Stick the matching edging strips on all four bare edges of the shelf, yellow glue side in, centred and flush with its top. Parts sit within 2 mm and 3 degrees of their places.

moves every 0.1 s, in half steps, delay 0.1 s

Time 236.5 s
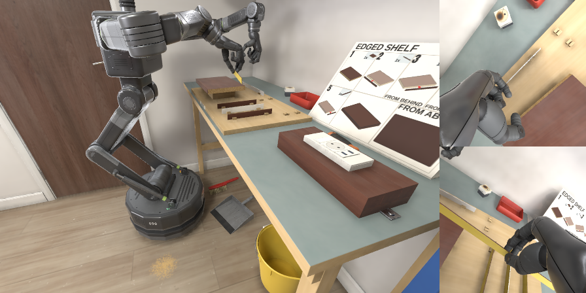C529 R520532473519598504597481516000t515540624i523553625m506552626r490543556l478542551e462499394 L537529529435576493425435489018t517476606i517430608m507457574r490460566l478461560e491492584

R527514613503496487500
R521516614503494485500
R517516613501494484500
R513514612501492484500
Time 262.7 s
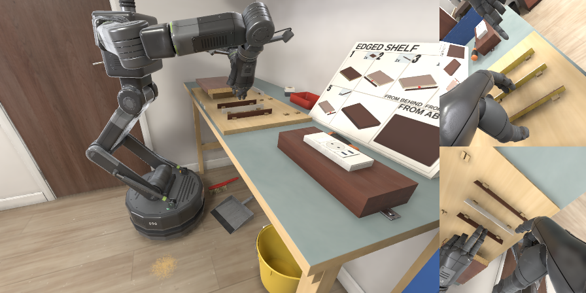C529 R519532426470526592508597476072t515488623i515606623m506543575r490541566l479539559e451503385 L520557464501600501470499595068t515494625i523412626m506409626r490460566l478461560e492510563

L498518500t500488500i500510500m500512500
L498526502t500490500i500511500m500512500
L499530504t500491500i500512500m500513500
L499528504t500491500i500512500m500512500e498510498
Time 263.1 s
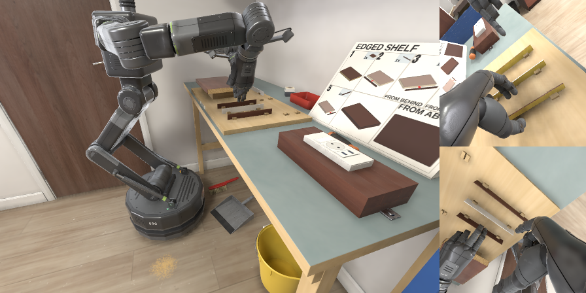C529 R519532426470526592508597476072t515488623i515606624m506543575r490541566l479539559e451503385 L520561464501600502470499596039t515479625i523425626m506425626r490460566l478461560e492513562

L498520502t500497500i500507500m500506500
L498510502t500496500i500504500m500504500
L496502501t500497499i500503499m500503499
Lt500492498i500505498m500505498r500500498l501500498
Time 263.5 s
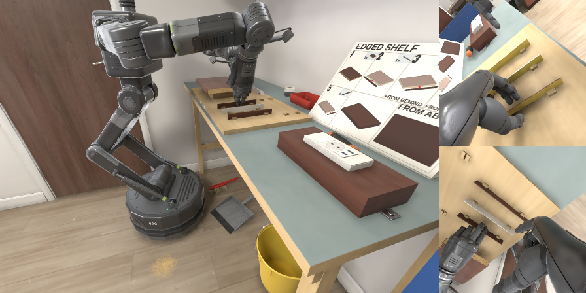C529 R519532426470526592509597476072t515488623i515606624m506543575r490541566l479539559e451503385 L520565464501600502470499595024t515474625i523435626m506434626r490460566l478461560e491514562

Lt500499500i500500499m500501500r499500500l501500500
hold
Lt500500501i500501501m500502501r500500501l500500501
Lt500496500m500505500r500500501
